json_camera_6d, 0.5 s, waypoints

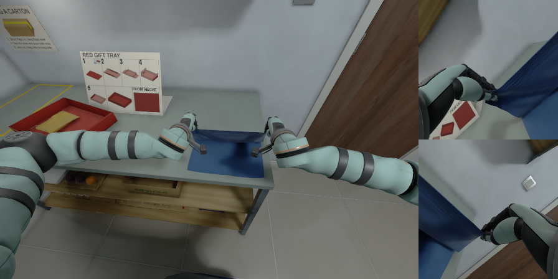R 208 -28 572, 9 20 98, 10 -98 19, 0, tips 11 38 104, 18 40 105, 4 39 104. L -58 -45 599, 10 20 98, -9 98 -19, 0, tips 13 -35 106, 20 -42 105, 3 -40 106. Base. Head 8 36. Camera 1312, -3 -68 -73
{"right": {"position": [0.208, -0.028, 0.572], "rotation": [-0.991, -0.081, 0.104, 0.100, -0.976, 0.195], "gripper": 0.000, "thumb": [0.011, 0.038, 0.104], "index": [0.018, 0.040, 0.105], "middle": [0.004, 0.039, 0.104]}, "left": {"position": [-0.058, -0.045, 0.599], "rotation": [0.991, 0.072, -0.113, -0.092, 0.978, -0.189], "gripper": 0.000, "thumb": [0.013, -0.035, 0.106], "index": [0.020, -0.042, 0.105], "middle": [0.003, -0.040, 0.106]}, "base": [0.000, 0.000, 0.000], "head": [0.138, 0.629]}

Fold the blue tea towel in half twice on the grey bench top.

{"right": {"position": [0.206, 0.014, 0.574], "rotation": [-0.990, -0.084, 0.112, 0.101, -0.982, 0.157], "gripper": 0.000, "thumb": [0.015, 0.054, 0.097], "index": [0.016, 0.027, 0.098], "middle": [0.004, 0.035, 0.102]}, "left": {"position": [-0.062, -0.004, 0.600], "rotation": [0.991, 0.075, -0.114, -0.092, 0.984, -0.156], "gripper": 0.000, "thumb": [0.015, -0.059, 0.096], "index": [0.015, -0.027, 0.098], "middle": [0.004, -0.032, 0.102]}, "base": [0.000, 0.000, 0.000], "head": [0.138, 0.629]}
